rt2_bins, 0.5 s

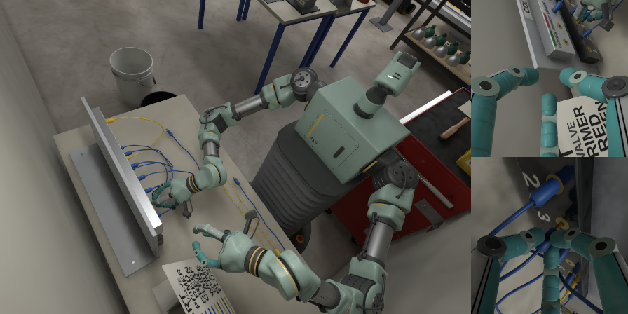R 645 -179 86, 72 -27 -64, 35 -66 67, 9, tips 0 -14 147, 8 5 145, -11 9 146. L 629 55 331, 34 -76 -55, -88 -6 -47, 26, tips 0 21 146, 19 -10 146, -18 -11 147. Base. Camera 786 192 1018, -44 -35 -83, -81 55 20

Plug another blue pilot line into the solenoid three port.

0 130 128 128 128 128 128 255 128 128 128 128 128 128 128 128 128 128 128 128 128 128 128 206 128 128 128 128 128 128 128 128 128 128 128 128
